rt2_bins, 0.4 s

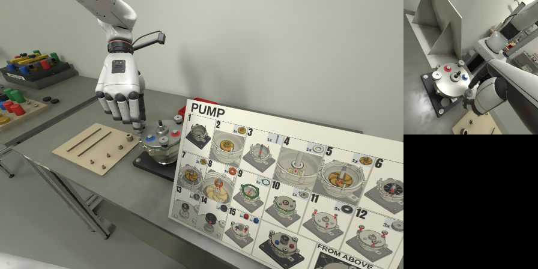R 555 69 1001, 0 1 -100, -96 -27 0, 20, tips 21 38 176, 22 96 178, 9 62 105, -14 57 94, -31 55 85. Camera 136 -216 1321, 76 17 -63, 18 -98 -5

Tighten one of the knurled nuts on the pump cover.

0 128 128 128 128 128 225 219 128 128 128 128 128 128 128 128 128 128 128 128 128 128 128
